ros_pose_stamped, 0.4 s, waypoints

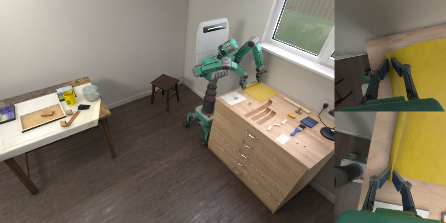R 337 176 931, -2 34 -94, 100 6 0, 6. L 324 457 931, -2 35 -94, 100 5 0, 5. Base. Camera 1621 -1611 2310, -65 38 -66, 50 87 1
right_pose: {position: {x: 0.3372, y: 0.1758, z: 0.9308}, orientation: {x: -0.675, y: -0.717, z: -0.120, w: 0.125}}
right_gripper: {position: 0.0059}
left_pose: {position: {x: 0.3238, y: 0.4574, z: 0.9312}, orientation: {x: -0.677, y: -0.715, z: -0.121, w: 0.128}}
left_gripper: {position: 0.0052}
base: {forward: 0.0000, left: 0.0000, turn_left: 0.000}

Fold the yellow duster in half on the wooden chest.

right_pose: {position: {x: 0.3813, y: 0.1811, z: 0.9979}, orientation: {x: -0.675, y: -0.717, z: -0.119, w: 0.127}}
right_gripper: {position: 0.0060}
left_pose: {position: {x: 0.3694, y: 0.4621, z: 1.0027}, orientation: {x: -0.677, y: -0.715, z: -0.121, w: 0.128}}
left_gripper: {position: 0.0000}
base: {forward: 0.0001, left: -0.0002, turn_left: 0.000}
